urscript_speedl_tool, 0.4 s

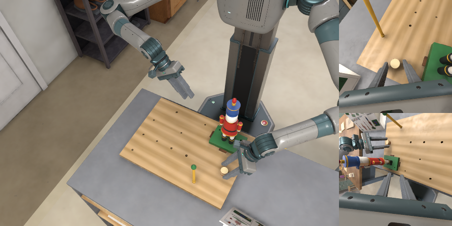R 3 1024 806, 53 79 -32, -68 61 40, 31. L 152 1216 536, -50 86 1, 2 0 100, 52. Base. Camera 2101, -6 82 57, 100 7 0

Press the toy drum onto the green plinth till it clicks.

speedl(in_tool([0.000, 0.000, 0.000, 0.00, 0.00, 0.00]), a=5) # right
rq_move(193) # right
speedl(in_tool([0.001, -0.001, 0.010, 0.00, 0.00, 0.00]), a=5) # left
rq_move(152) # left
set_base([0.000, 0.000, 0.000])
